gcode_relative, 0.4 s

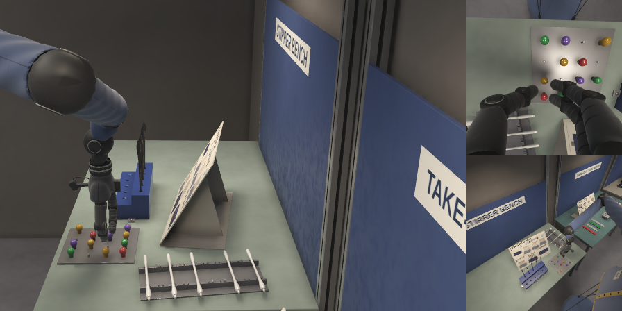R 519 -309 91, 4 4 -100, 35 94 5, 21, tips 0 -23 177, 15 21 178, -15 21 178. Base. Camera 270 -1818 866, 36 87 -34, 93 -37 3

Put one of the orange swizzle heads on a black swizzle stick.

G91 G1 X-1.7 Y-2.3 Z-10.5 A-1.1 B1.1 C2.3 S21.0
M100 (base) 0.1 0.1 0.1
